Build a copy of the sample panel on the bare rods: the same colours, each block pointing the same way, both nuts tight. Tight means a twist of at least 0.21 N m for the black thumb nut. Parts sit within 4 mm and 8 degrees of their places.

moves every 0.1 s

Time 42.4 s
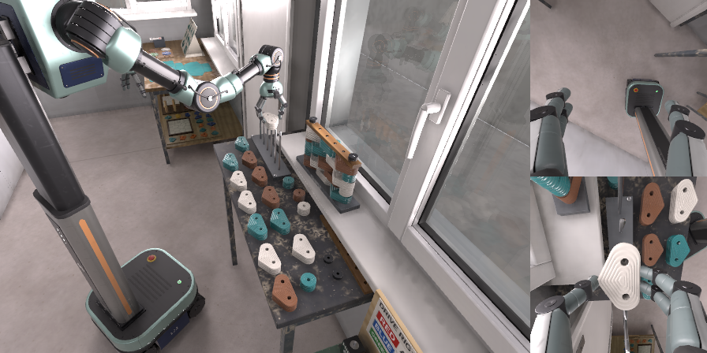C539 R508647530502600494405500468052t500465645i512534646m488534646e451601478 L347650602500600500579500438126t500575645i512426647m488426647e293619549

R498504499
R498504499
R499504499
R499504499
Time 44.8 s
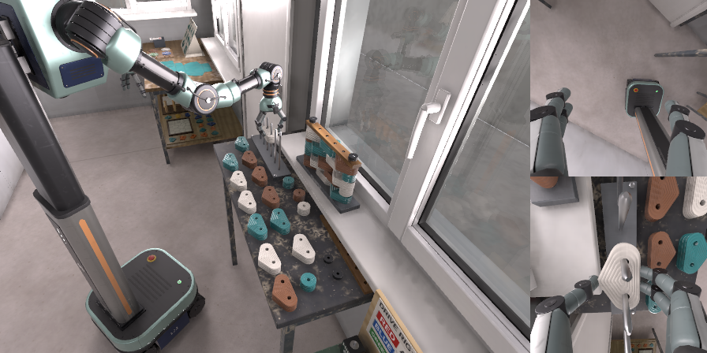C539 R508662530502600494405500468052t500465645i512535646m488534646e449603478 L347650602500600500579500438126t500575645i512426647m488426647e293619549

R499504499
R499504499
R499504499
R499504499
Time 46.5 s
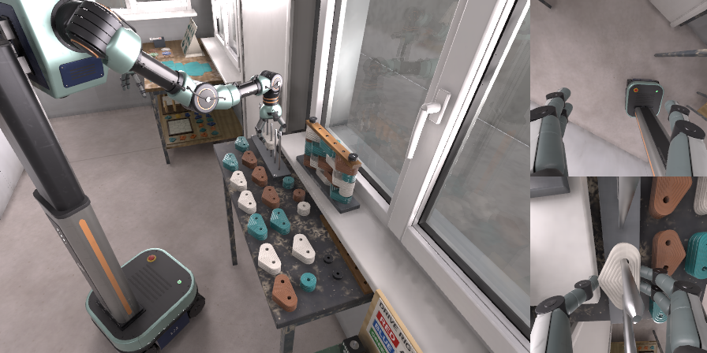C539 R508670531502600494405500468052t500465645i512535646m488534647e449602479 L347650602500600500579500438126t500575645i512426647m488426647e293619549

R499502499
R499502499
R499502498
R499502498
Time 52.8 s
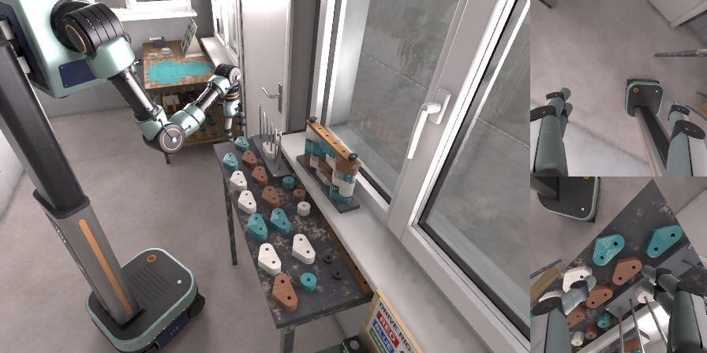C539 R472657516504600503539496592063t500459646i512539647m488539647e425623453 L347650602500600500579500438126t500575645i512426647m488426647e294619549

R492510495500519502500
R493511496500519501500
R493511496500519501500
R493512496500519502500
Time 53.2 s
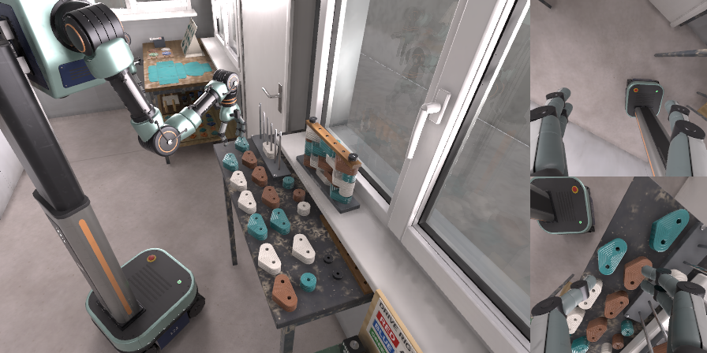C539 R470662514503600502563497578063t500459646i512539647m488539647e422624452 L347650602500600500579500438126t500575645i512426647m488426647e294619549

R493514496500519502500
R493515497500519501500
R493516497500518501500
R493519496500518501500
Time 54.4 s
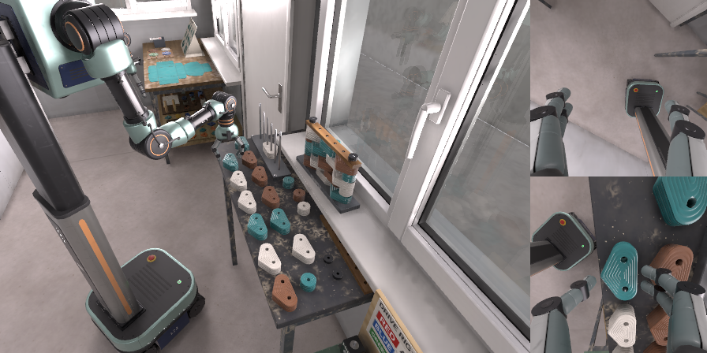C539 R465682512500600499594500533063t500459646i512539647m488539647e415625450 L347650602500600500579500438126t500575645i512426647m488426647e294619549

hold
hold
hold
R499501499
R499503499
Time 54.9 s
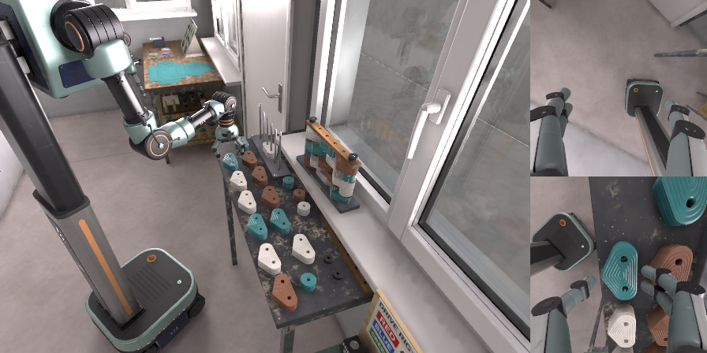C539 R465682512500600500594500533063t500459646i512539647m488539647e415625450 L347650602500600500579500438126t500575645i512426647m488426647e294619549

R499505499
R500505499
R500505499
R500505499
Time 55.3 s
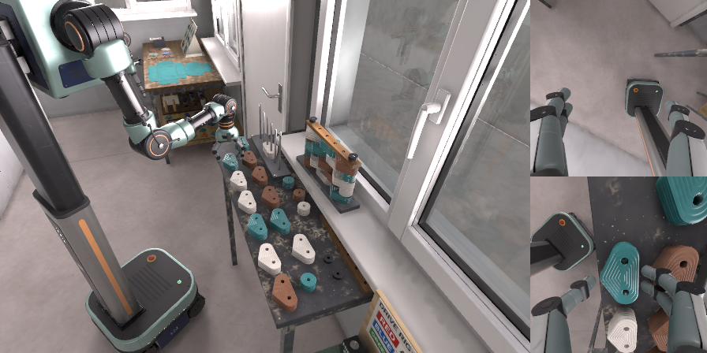C539 R465684512500600500594500533063t500459646i512539647m488539647e415625450 L347650602500600500579500438126t500575645i512426647m488426647e294619549

R500505500
R500505500
R500504499
R500503499m500502500
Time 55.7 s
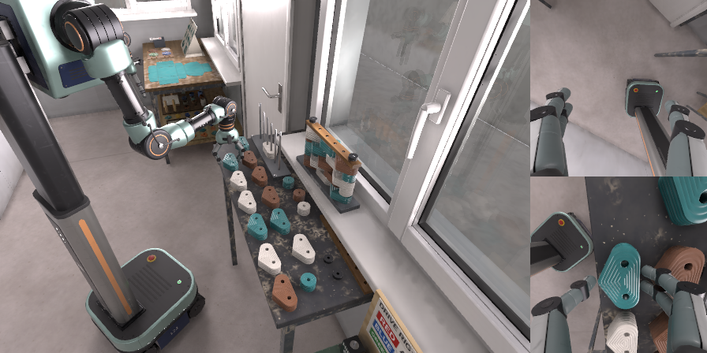C539 R465686512500600500594500533062t500459646i512539647m488538647e415625450 L347650602500600500579500438126t500575645i512426647m488426647e294619549

hold
Rm500503500
hold
Rm500504500
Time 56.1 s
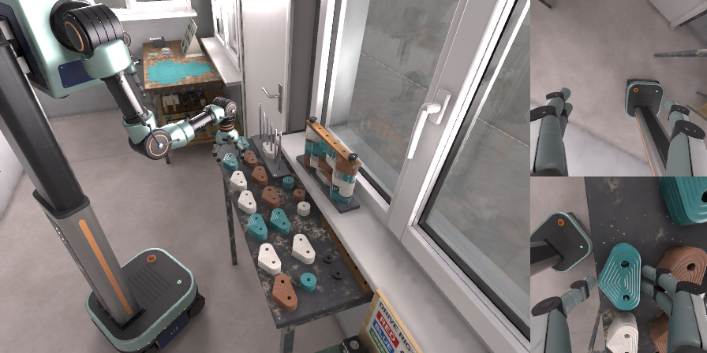C539 R465687512500600500594500533062t500459646i512539647m488538647e415625450 L347650602500600500579500438126t500575645i512426647m488426647e294619549

hold
Rt500503500i500497500m500499500
Rt500505500i500495500m500495500
Rt500505500i500495500
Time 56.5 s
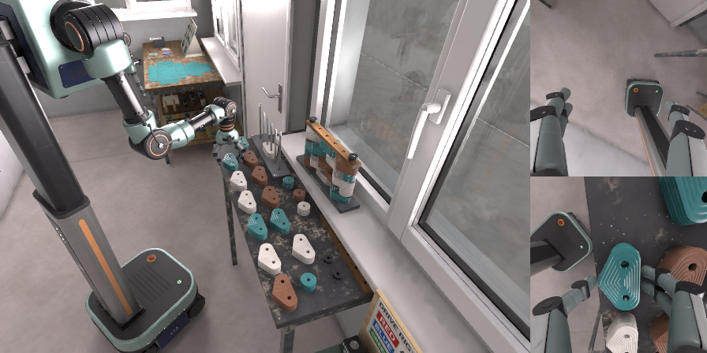C539 R465687512500600500594500533059t500462646i512537647m488538647e415625450 L347650602500600500579500438126t500575645i512426647m488426647e294619549

Rt500505500i500495500m500495500
Rt500500499i500499500m500495500
Rt500503500i500498500m500498500
Rt500512498i500492499m500493499
Rt500521495i500485497m500487497
Rt500524493i500483496m500483496
Rt500522494i500482496
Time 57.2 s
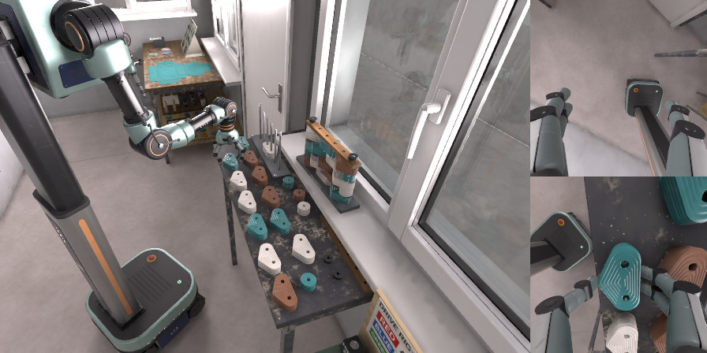C539 R465687512500600500594500533052t500465645i512534647m488534646e415625450 L347650602500600500579500438126t500575645i512426647m488426647e294619549

Rt500523494i500481496m500482496
hold
R500499499
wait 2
R501492499
R501485499
R502476500
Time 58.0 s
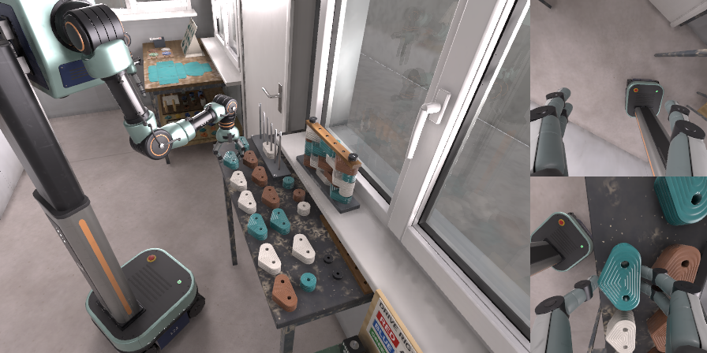C539 R465683512500600500594500533052t500465645i512534647m488534646e416625450 L347650602500600500579500438126t500575645i512426647m488426647e294619549

R502469499500500499500
R507461497501500498500
R512457495502500498500
R517456494502500497500
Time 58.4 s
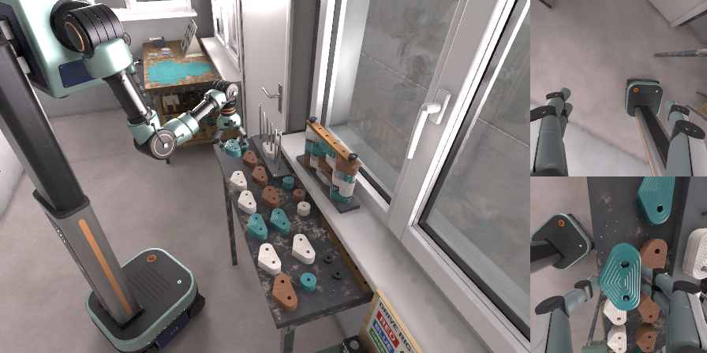C539 R469667511503600502594497533052t500465645i512534647m488534646e420624448 L347650602500600500579500438126t500575645i512426647m488426647e294619549

R519457493502500497500
R522461492503501497500
R526461490503501496500
R527463489503500496500
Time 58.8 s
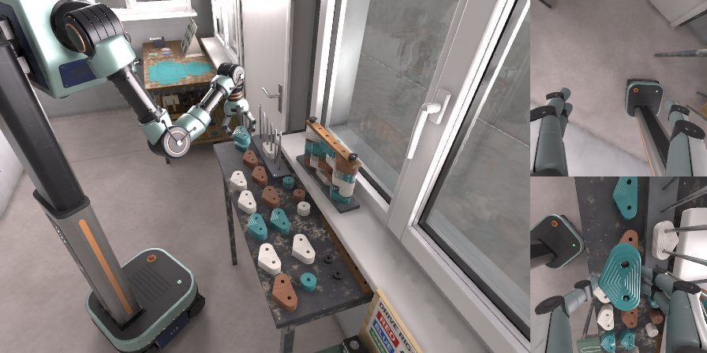C539 R480650508508599506594490532052t500465645i512534647m488534646e432621443 L347650602500600500579500438126t500575645i512426647m488426647e294619549

R528463489503500496500
R531466489
R535469490500501499500
R539476492498501501500
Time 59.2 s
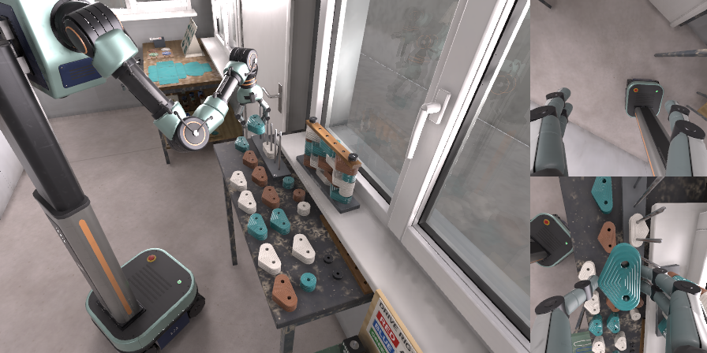C539 R494637504511599507594487531052t500465645i512534647m488534646e448612438 L347650602500600500579500438126t500575645i512426647m488426647e294619549

R541484495497500504500
R539491499496500506500
R533497501495500506500
R522502502496500505500
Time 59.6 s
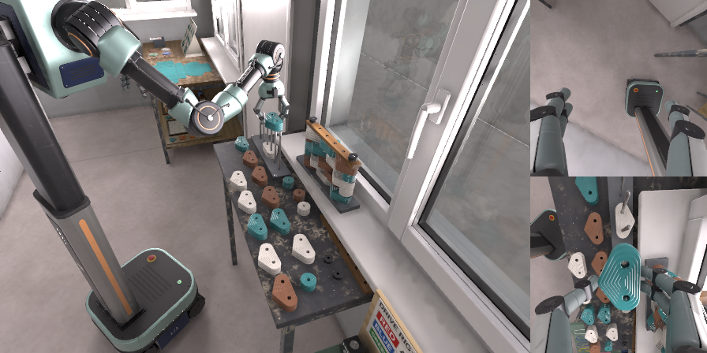C539 R508635504503600502595496532052t500465645i512534647m488534646e458604446 L347650602500600500579500438126t500575645i512426647m488426647e294619549

R513504502498500503500
R505503500499500501500
R501500499
R499498499
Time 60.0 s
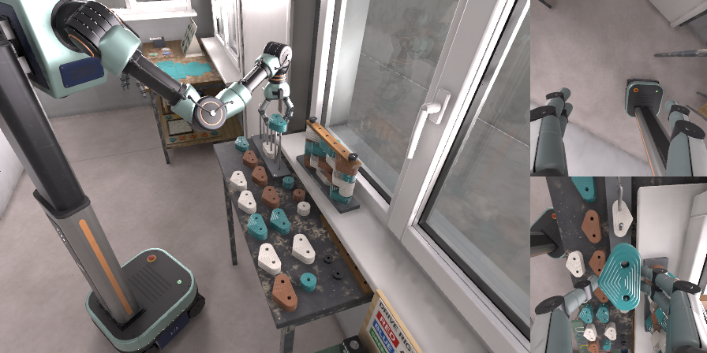C539 R512636505500600499595500532052t500465645i512534647m488534646e459603451 L347650602500600500579500438126t500575645i512426647m488426647e293619549

hold
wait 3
R498498500
hold
hold
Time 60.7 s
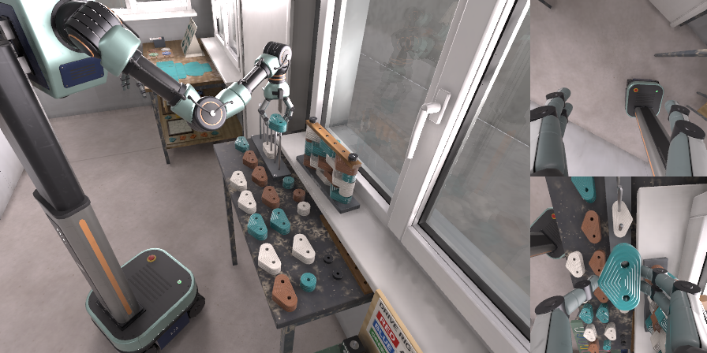C539 R512636505500600499595500532052t500465645i512534647m488534646e459603451 L347650602500600500579500438126t500575645i512426647m488426647e294619549

hold
R499499498
R499500497
R498501496500501500500
R498502497
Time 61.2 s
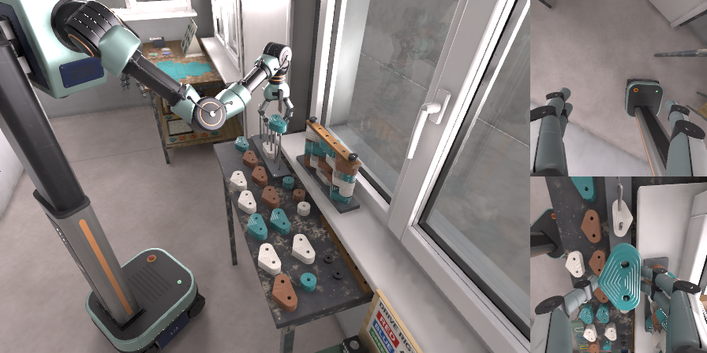C539 R512637504500600500595500531052t500465645i512534647m488534646e459603450 L347650602500600500579500438126t500575645i512426647m488426647e294619549

R499504498
R499505499
R499504500
R499504500
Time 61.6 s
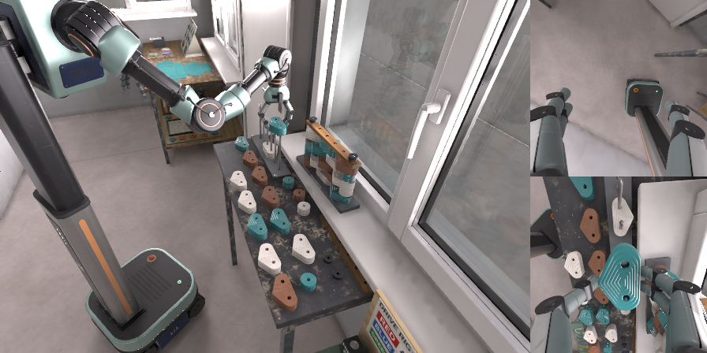C539 R512639504500600499595500531052t500465645i512534647m488534646e458604450 L347650602500600500579500438126t500575645i512426647m488426647e294619549

R498504499
R498504498
R498503499
R499504499
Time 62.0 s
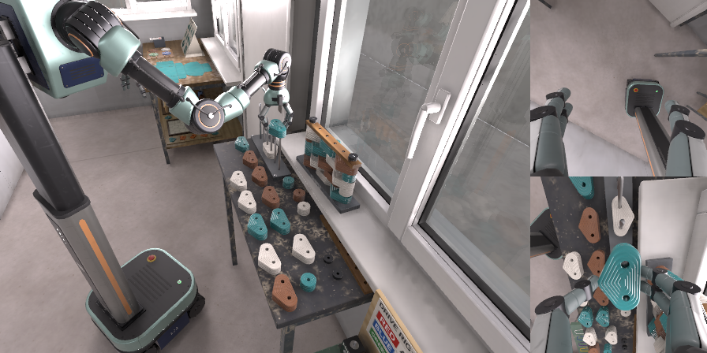C539 R512642504500600499595500531052t500465645i512534647m488534646e458604449 L347650602500600500579500438126t500575645i512426647m488426647e294619549

R499504499
R499504499
R499504499
R499504499
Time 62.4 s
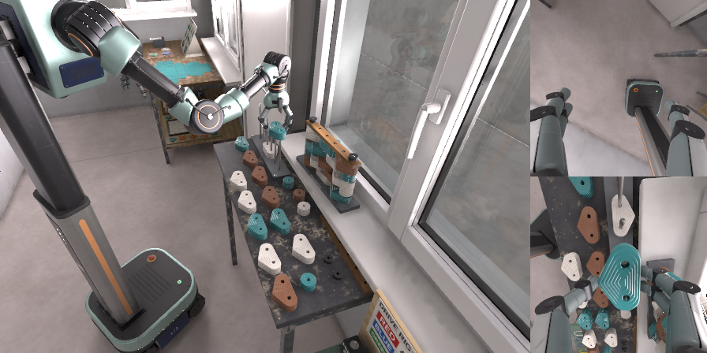C539 R512644504500600500595500531052t500465645i512534647m488534646e457605449 L347650602500600500579500438126t500575645i512426647m488426647e294619549

R499503499
hold
hold
hold
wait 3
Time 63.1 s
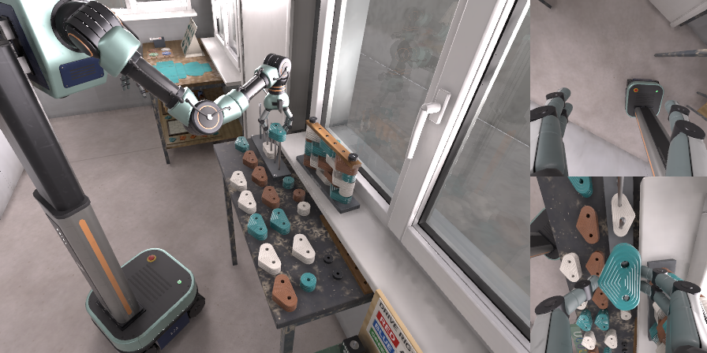C539 R512646504500600499595500531052t500465645i512534647m488534646e457605449 L347650602500600500579500438126t500575645i512426647m488426647e294619549

hold
R499501498
R499506498
R499512498
R499516499
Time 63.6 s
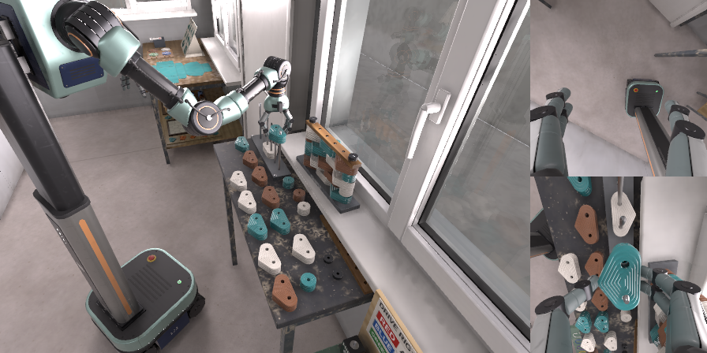C539 R512648504500600500595500531052t500465645i512534647m488534646e456606449 L347650602500600500579500438126t500575645i512426647m488426647e294619549

R499519498
R499521498
R499522499
R499522499
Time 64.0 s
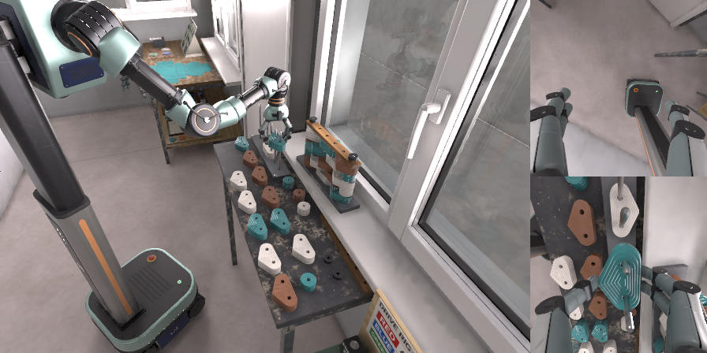C539 R512656504500600500595500531052t500465645i512534647m488534646e454608450 L347650602500600500579500438126t500575645i512426647m488426647e293619549

R499520499
R499517498
R499513499
R499510499
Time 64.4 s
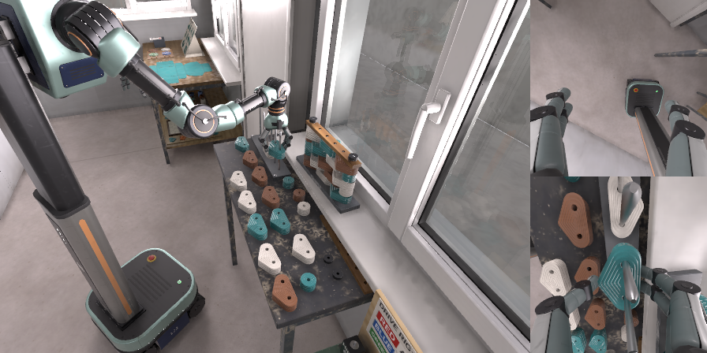C539 R512665504500600499595500531052t500465645i512534647m488534646e452609451 L347650602500600500579500438126t500575645i512426647m488426647e293619549

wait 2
R499498499
hold
R499499499t500517496i500485497m500486497
Rt500506499i500495499m500495499
Rt500499500i500501500m500501500
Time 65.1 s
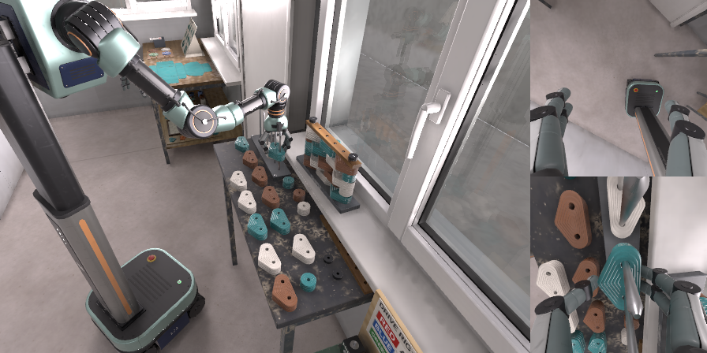C539 R512668504500600499595500531053t500465645i512535647m488535646e452609451 L347650602500600500579500438126t500575645i512426647m488426647e294619549

Rt500498500i500502500m500502500
Rt500497500i500503500m500503500
R499498499t500497500i500504500m500504500
Rt500497500
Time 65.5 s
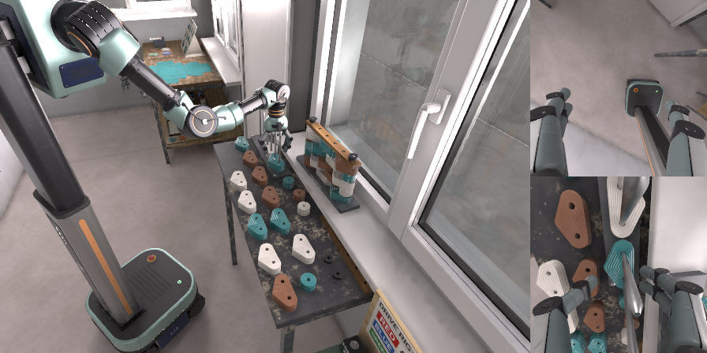C539 R512667504500600499595500531058t500462645i512537647m488537646e452609451 L347650602500600500579500438126t500575645i512426647m488426647e294619549

hold
hold
Rt500499500
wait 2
R499493499t500499500i500501500m500501500
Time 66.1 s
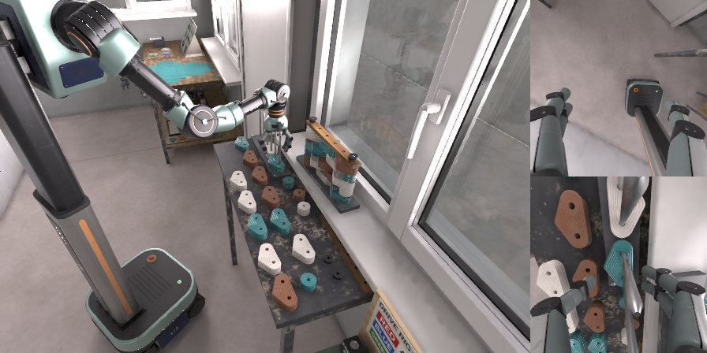C539 R512667504500600499595500531063t500459645i512540647m488540647e452609451 L347650602500600500579500438126t500575645i512426647m488426647e294619549

R500485499
R500477499t500499500
R499471500
R498462499
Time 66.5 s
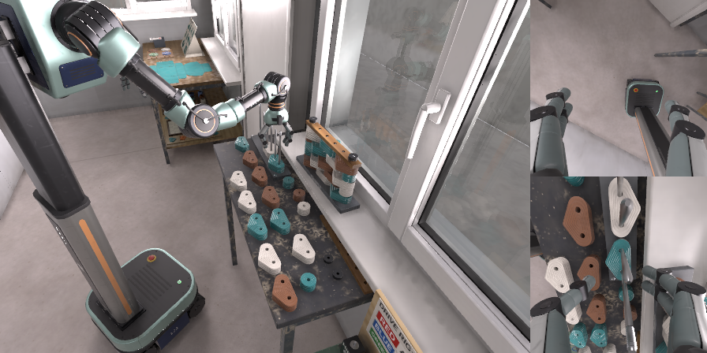C539 R512659504500600500595500531065t500458645i512540647m488540646e453608450 L347650602500600500579500438126t500575645i512426647m488426647e294619549

R496457498
R491454498501500498500
R483460500502500497500
R471473502503500496500
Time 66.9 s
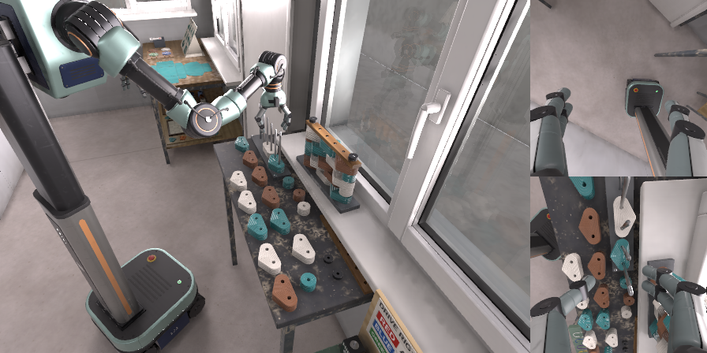C539 R508641504503600501595496531065t500458645i512541647m488541646e456606446 L347650602500600500579500438126t500575645i512426647m488426647e294619549

R462492505504500495500
R460511509
R465524513
R472533516500499502500
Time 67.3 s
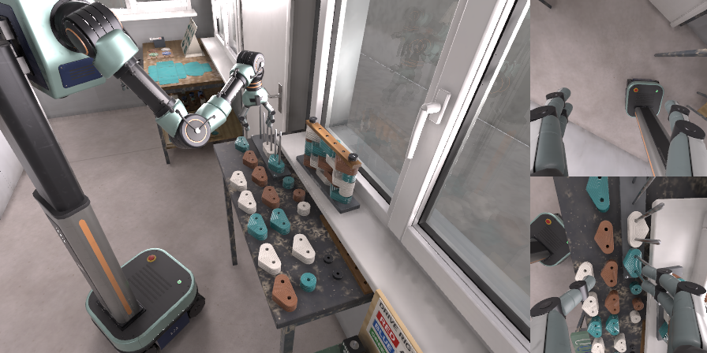C539 R494644507508600505595491531065t500458645i512541647m488541646e446614444 L347650602500600500579500438126t500575645i512426647m488426647e294619549

R478537516499499503500
R484541514498500504500
R488542512497500503500
R490543509498500503500
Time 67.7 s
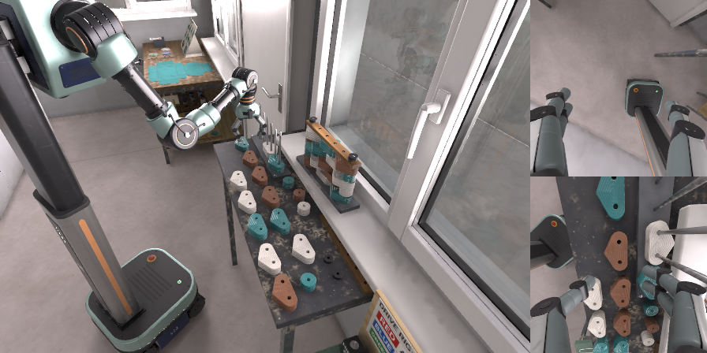C539 R486661514503600502595497532065t500458645i512541647m488541646e436619452 L347650602500600500579500438126t500575645i512426647m488426647e294619549

R492541507498500503500
R495536504
R497531502
R498524501
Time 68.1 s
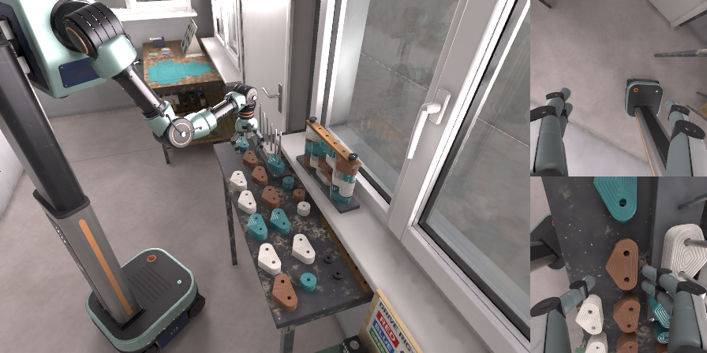C539 R484677516500600500595500532065t500458645i512541647m488541646e432620456 L347650602500600500579500438126t500575645i512426647m488426647e294619549

R499516500500500500500
R500507500
hold
hold
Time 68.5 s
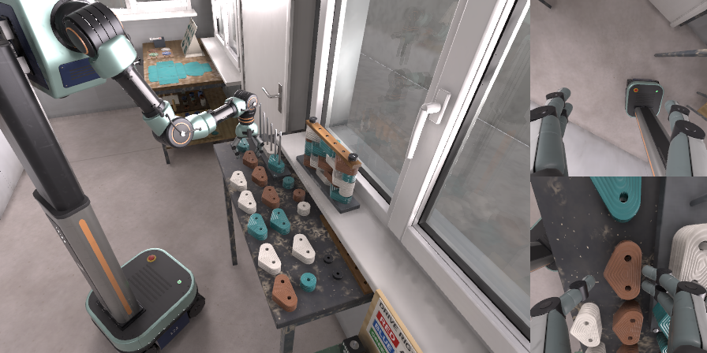C539 R484682517500600500595500532065t500458645i512541647m488541646e431620457 L347650602500600500579500438126t500575645i512426647m488426647e294619549

hold
R500500499
R501501499
R502502500
R502504500500501500500
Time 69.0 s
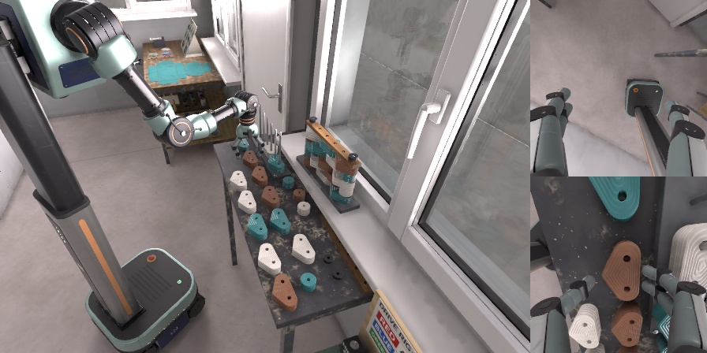C539 R485683517500600499595500532065t500458645i512541647m488541646e432620457 L347650602500600500579500438126t500575645i512426647m488426647e294619549

R501505500
R501505500
R501504501
R500504500
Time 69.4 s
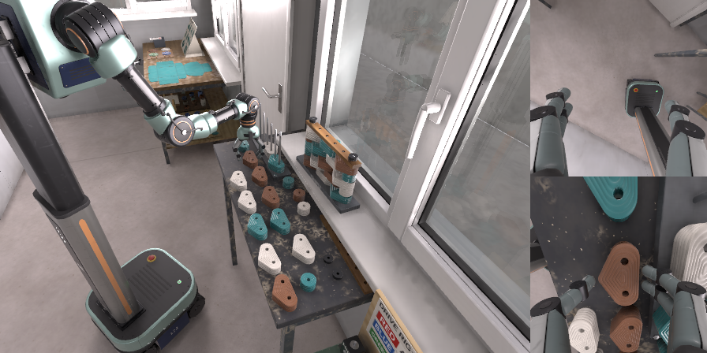C539 R485685517500600499595500531065t500458645i512541647m488541646e432620458 L347650602500600500579500438126t500575645i512426647m488426647e294619549

R499504499
R500504499
hold
hold
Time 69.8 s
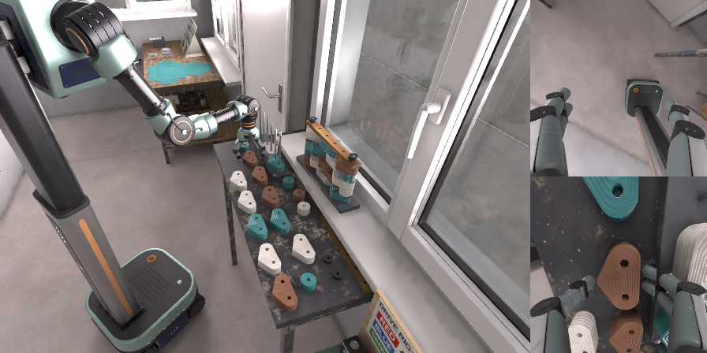C539 R485687517500600500595500531065t500458645i512541647m488541646e432619459 L347650602500600500579500438126t500575645i512426647m488426647e294619549

R499499499
hold
Rt500503500i500497500m500497500
Rt500505500i500495500m500495500
Rt500505500i500495500m500495500
Rt500505500i500495500m500495500
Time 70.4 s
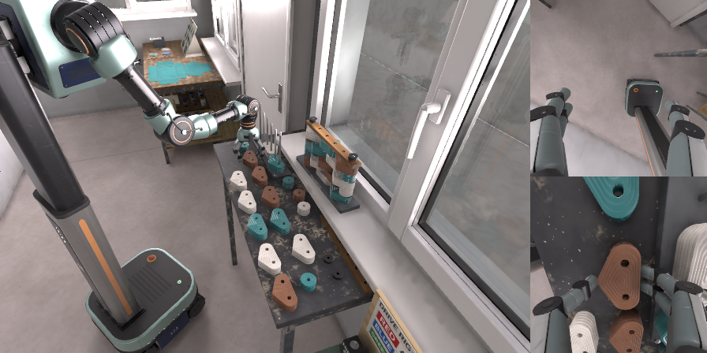C539 R485687517500600499595500531056t500463645i512536647m488536647e432620459 L347650602500600500579500438126t500575645i512426647m488426647e294619549

Rt500505500i500495500m500495500
Rt500502500i500499500m500499500
Rt500510498i500493499m500493499
Rt500518495i500486497m500486497
Rt500523494i500482496m500483496
hold
Rt500523494i500482496m500482496
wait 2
R500493499
R500485499
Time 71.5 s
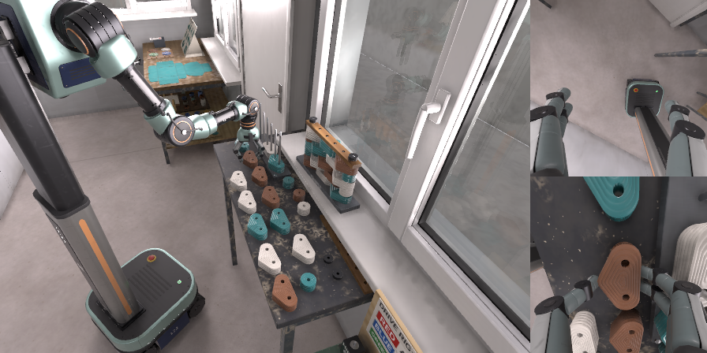C539 R485686517500600499595500531052t500465645i512535646m488534646e432620459 L347650602500600500579500438126t500575645i512426647m488426647e294619549

R500477501501500500500
R499470503501500499500
R499464506502500499500
R499459509502500498500
